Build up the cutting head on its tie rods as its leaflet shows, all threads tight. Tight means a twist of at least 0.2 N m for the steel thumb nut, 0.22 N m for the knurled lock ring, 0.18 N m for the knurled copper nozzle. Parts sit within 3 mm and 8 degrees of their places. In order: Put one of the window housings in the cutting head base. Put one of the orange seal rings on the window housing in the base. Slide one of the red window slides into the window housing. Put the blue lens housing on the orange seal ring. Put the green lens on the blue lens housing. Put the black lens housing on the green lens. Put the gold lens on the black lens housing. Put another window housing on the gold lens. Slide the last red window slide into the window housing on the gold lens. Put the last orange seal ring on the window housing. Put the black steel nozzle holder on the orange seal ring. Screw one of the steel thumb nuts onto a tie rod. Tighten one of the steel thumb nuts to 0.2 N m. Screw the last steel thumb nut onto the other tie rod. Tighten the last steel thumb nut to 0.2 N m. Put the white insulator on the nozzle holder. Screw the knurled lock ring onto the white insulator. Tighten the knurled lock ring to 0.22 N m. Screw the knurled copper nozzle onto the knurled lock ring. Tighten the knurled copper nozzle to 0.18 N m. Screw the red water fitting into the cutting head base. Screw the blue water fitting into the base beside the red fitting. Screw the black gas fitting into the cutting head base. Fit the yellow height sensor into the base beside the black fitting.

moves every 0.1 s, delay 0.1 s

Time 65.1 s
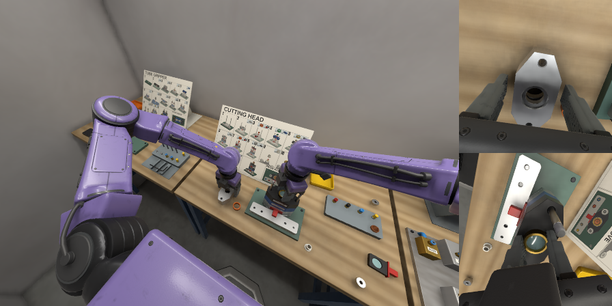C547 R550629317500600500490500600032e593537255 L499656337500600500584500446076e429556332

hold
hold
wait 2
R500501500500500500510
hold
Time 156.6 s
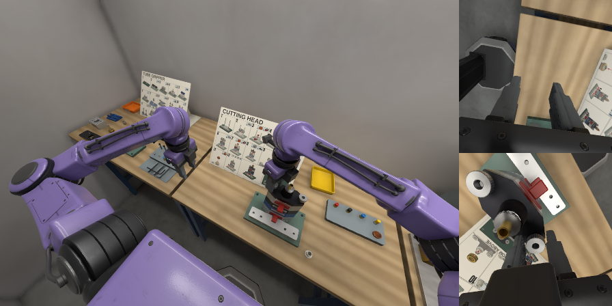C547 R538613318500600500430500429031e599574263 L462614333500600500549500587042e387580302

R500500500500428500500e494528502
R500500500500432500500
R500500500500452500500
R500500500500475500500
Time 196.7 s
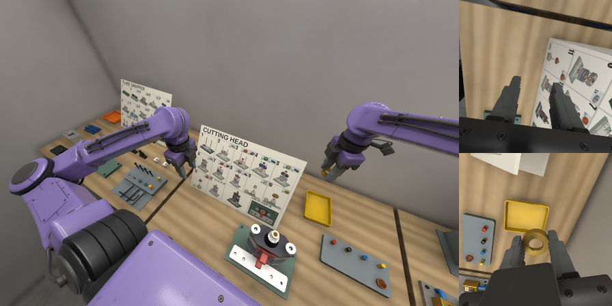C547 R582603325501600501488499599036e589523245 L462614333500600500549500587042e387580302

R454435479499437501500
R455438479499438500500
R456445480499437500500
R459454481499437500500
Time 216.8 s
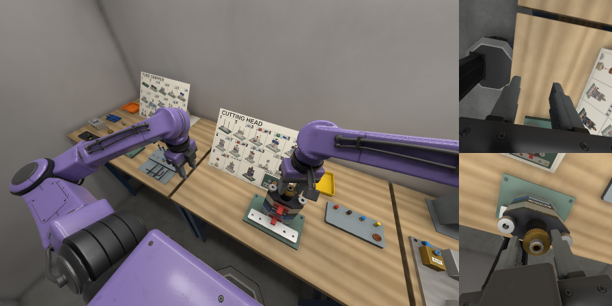C547 R547608310500600500598500519044e592524244 L462615333500600500549500587042e387581302

R500500500500432500500
R500500500500432500500e523530508
R500500500500432500500
R500500500500432500500e518529508
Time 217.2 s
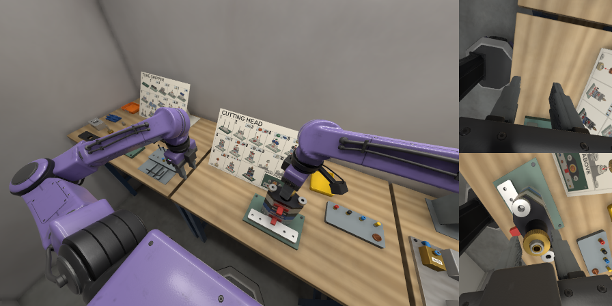C547 R547608310500600500555500584044e600534247 L462615333500600500549500587042e387581302

R500500500500432500500
R500500500500432500500e515529507
R500501500500431500500
R500501500500432500500e512530506
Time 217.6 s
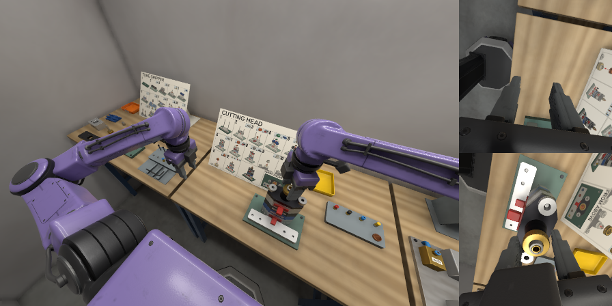C547 R547608310500600500478500598044e605543249 L462615333500600500549500587042e387581302

R500500500500432500500
R500500500501432500500e509529506
R500500500501432500500
R500501499500432500500e506530506
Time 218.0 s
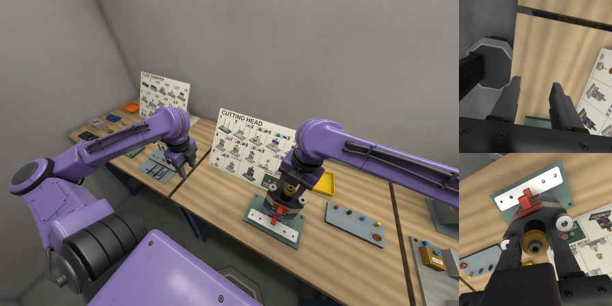C547 R547608310500600500415500552044e608553251 L462615333500600500549500587042e387580302

R500500499500432500500
R500500500500431500500
R500500500500431500500e501528506
R500501500500431500500
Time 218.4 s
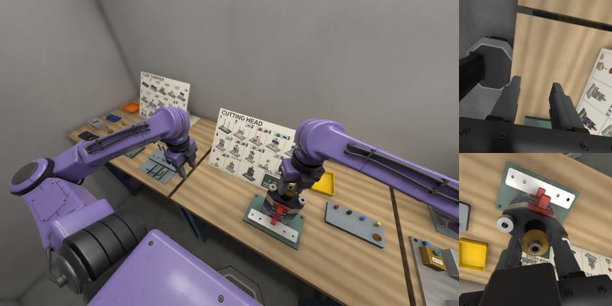C547 R547607310500600500403500475044e609562253 L462614333500600500549500587042e387580302

R500501500500432500500e499531506
R500500500500432500500
R500500500500436500500e497529506
R500500500500454500500
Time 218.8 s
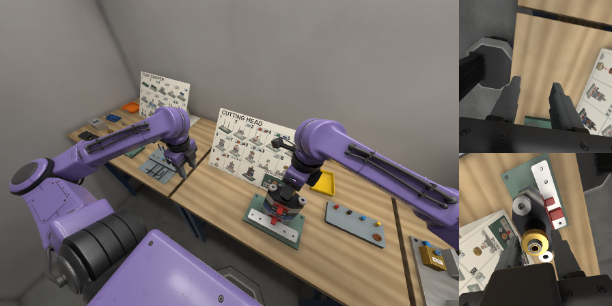C547 R547607310500600500451500413044e608571255 L462614333500600500549500587042e387580302

hold
R500500500500492500500
R500500499500499500480
hold
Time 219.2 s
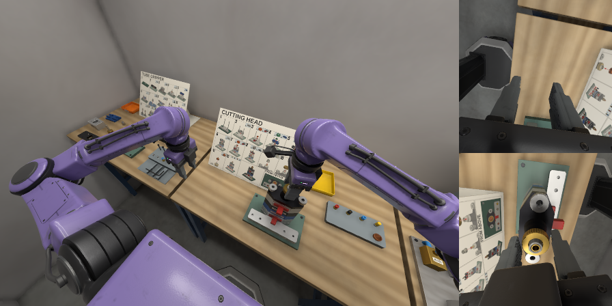C547 R547607310500600500480500402043e608574256 L462614333500600500549500587042e387580302

hold
hold
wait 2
R500500499500525500500
R500500499500550500500e503478496
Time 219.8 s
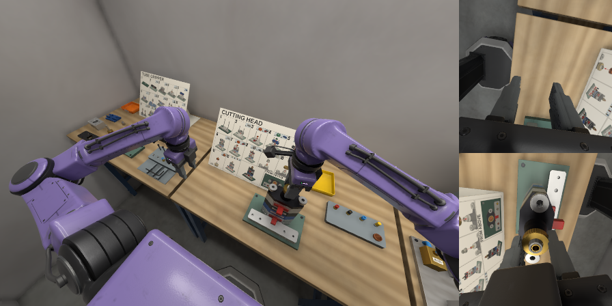C547 R547607310500600500479500402036e608574255 L462614333500600500549500587042e387580302

R500500499500570500500
R500500499499576500500e502468494
R500500499499577500500
R500500499499578500500e499468494
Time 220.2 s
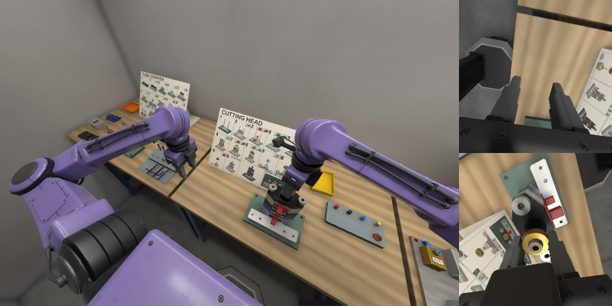C547 R547607310500600500417500444036e609563253 L462614333500600500549500587042e387580302

R500500498499578500500
R499500498499578500500e496470494
R499500498499578500500
R499500498499578500500e493470494
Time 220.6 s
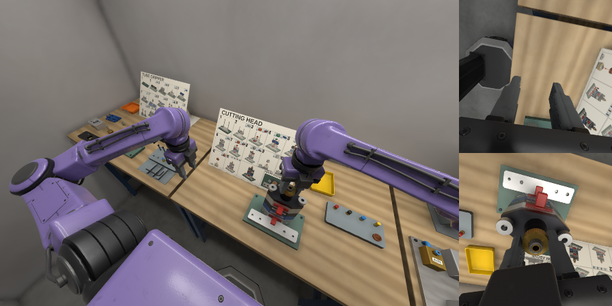C547 R547608310500600500405500530036e608553251 L462615333500600500549500587042e387581302

R499500498499578500500
R498500499500577500500e489469494
R498500499499577500500
R498500499499577500500e485469493
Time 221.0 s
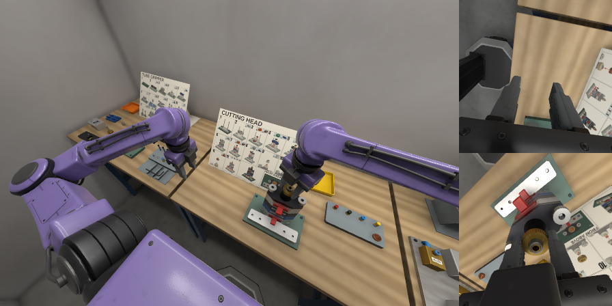C547 R547608310500600500464500593036e604543249 L462615333500600500549500587042e387581302

R498500499499578500500
R498500499499578500500e480469493
R498500500499578500500
R498500500500578500500e476470493
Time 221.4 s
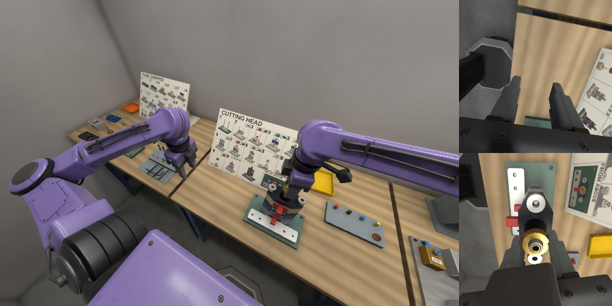C547 R547608310500600500551500586036e598532246 L462615333500600500549500587042e387581302

R498500500500577500500
R498500500500577500500
R499500501500577500500e467473492
R499500501500577500500
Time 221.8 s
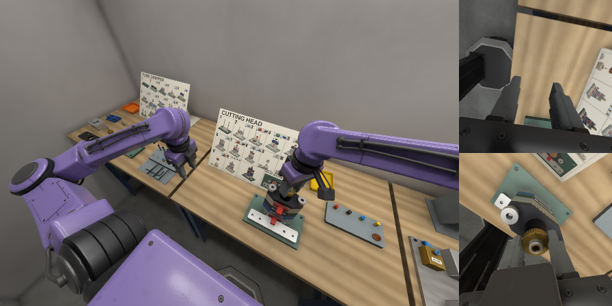C547 R547608310500600500599500514036e588522244 L462615333500600500549500587042e387581302

R499500501500577500500e464477493
R499500501500577500500
R500500501500577500500e459481493
R500500500500577499500
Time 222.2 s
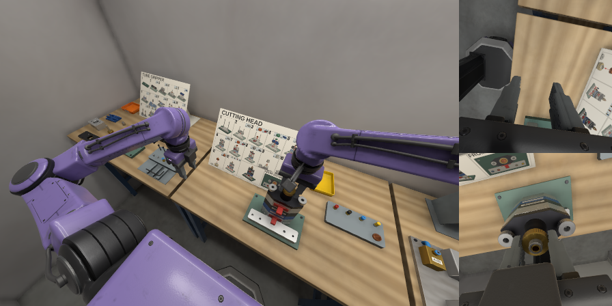C547 R547608310499600500572500431036e576514241 L462615333500600500549500587042e387581302

R500500500500577499500e457487494
R500500500500573499500
R500500500500553500500
R501500500500529500500
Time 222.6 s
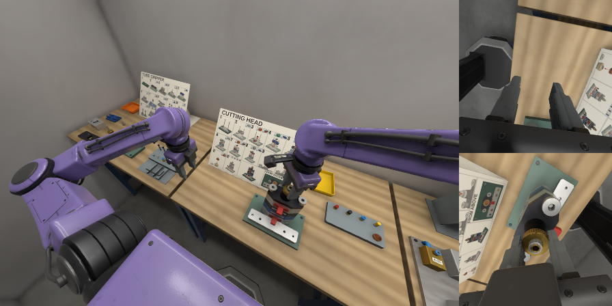C547 R547608310500600500495500400037e562510239 L462615333500600500549500587042e387580302

hold
hold
hold
R501500499500506500500
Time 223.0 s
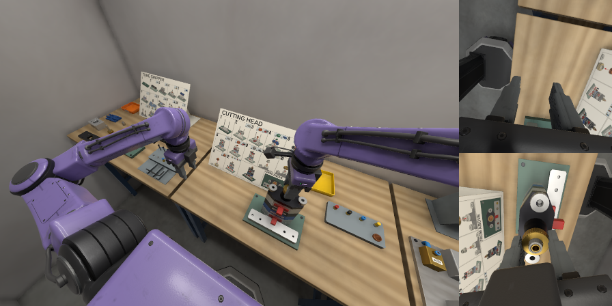C547 R547608310500600500480500402036e561510239 L462615333500600500549500587042e387581302

R501500499500511500500
R501500499500511500500
hold
hold
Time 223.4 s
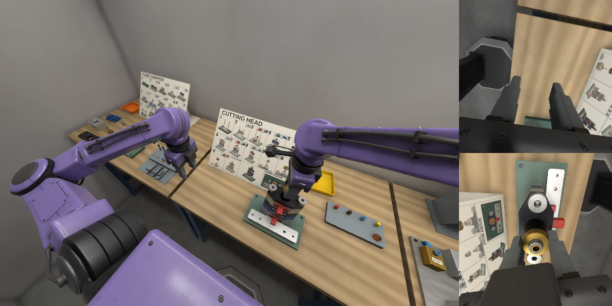C547 R547608310499600500471500404036e560510238 L462615333500600500549500587042e387581302

hold
R500500500500501500510
R500500500500501500508
hold
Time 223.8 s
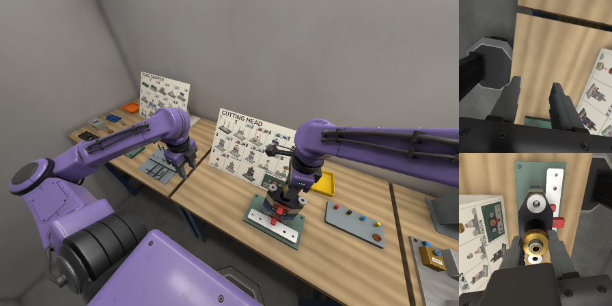C547 R547608310500600500470500405046e559510239 L462615333500600500549500587042e387581302

hold
hold
hold
R500493499
R500486499500498500500
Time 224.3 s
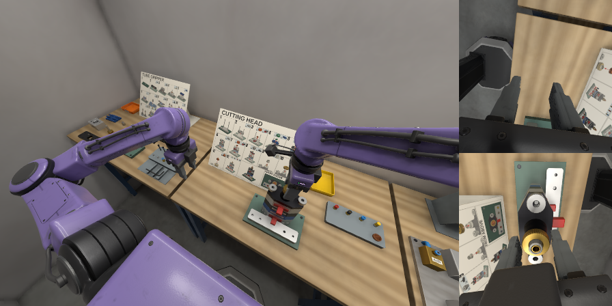C547 R547608310500600500470500405044e559510239 L462615333500600500549500587042e387581302

R502478499500486500500
R504475499500471500500
R511475497500455500500e534500490
R519478495500445500500e544503490
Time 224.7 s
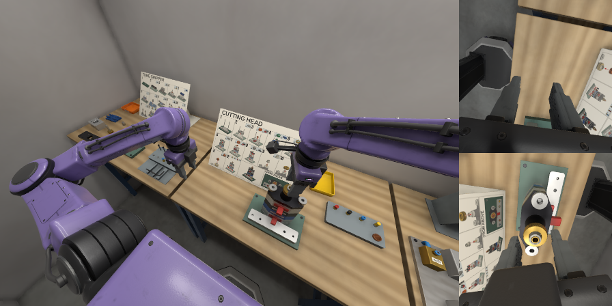C547 R548600309500600500496500400044e565509235 L463615333500600500549500587042e388581302

R529486493500440500500e552507490
R538494491500439500500e555512490
R547506488500439500500e560518489
R555515486500439499497e563524486
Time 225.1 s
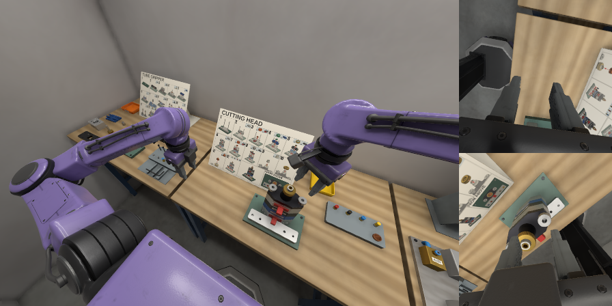C547 R560597307499600500562501421044e583512231 L462615333500600500549500587042e387581302

R561524485500440499497e564531484
R563529484500440499500e561537482
R563532484500440500500e557541481
R561532484500439500500e552544479
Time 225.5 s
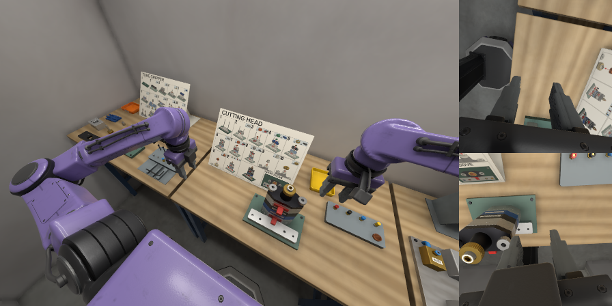C547 R580605301499600500598501480041e604523225 L462614333500600500549500587042e387581302

R560531485500439499500e546545478
R559531485500439499500e540546476
R559532485500439499500e534546476
R560532485500439499500e528544476
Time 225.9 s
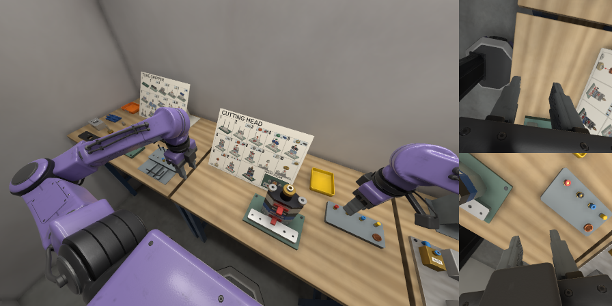C547 R600616296499600500587501550041e619539217 L462615333500600500549500587042e387581302

R561533485500439499500e523543476
R561533485500439499500
R559536485500439500500
R555539486500439499500
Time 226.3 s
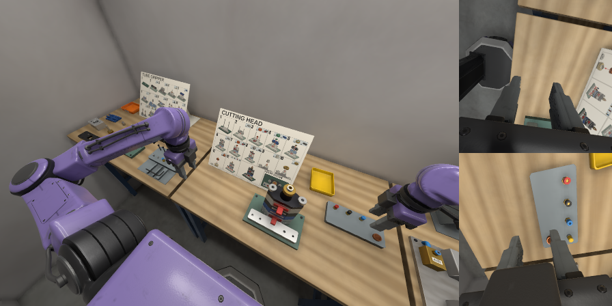C547 R620627291499600500533501594041e626553210 L462614333500600500549500587042e387581302

R547543488501439500500
R537545491501439499500
R525543494501443500500e505527499
R516539497501450499500
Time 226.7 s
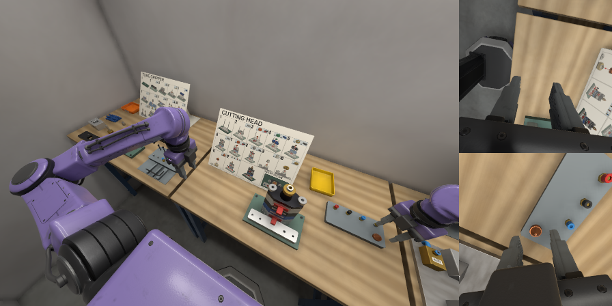C547 R634642288499600499464500593041e628562208 L462614333500600500549500587042e387581302

R508531499501465500500
R503523500501479499500
R500513501501490500500
hold
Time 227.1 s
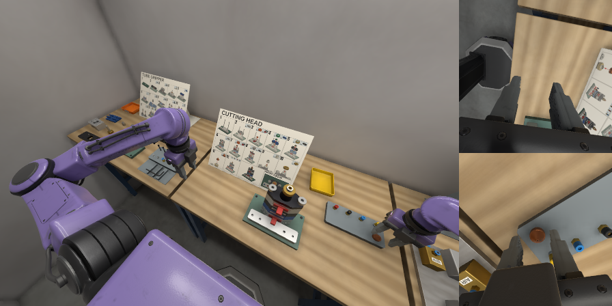C547 R637651287500600500435500576041e629567209 L462615333500600500549500587042e387581302

R499501500500499500500
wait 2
R502501502
R503503504
R504508504
